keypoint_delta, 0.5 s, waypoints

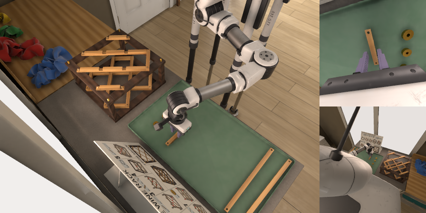R 34 882 441, 0 100 0, -71 0 71, 25. Base. Camera 934, -3 84 54, 100 4 0

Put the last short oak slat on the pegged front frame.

R497530499
